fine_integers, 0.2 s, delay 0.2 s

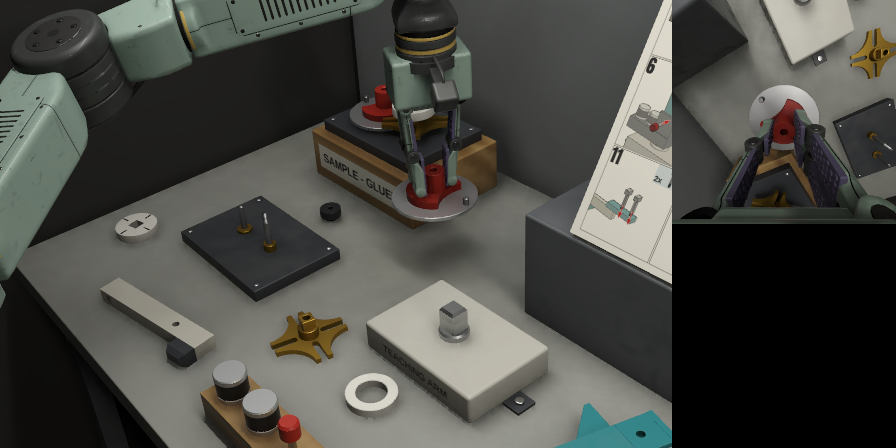R 801 -117 126, 0 0 -100, -69 72 0, 24. Base. Camera 12 -597 664, 66 52 -54, 57 -82 -10
80104,-11663,12647,-11717,29119,-55,2441,0,0,0

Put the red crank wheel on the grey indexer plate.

79415,-9880,13794,-15671,27266,-23,1481,-2,-1,0
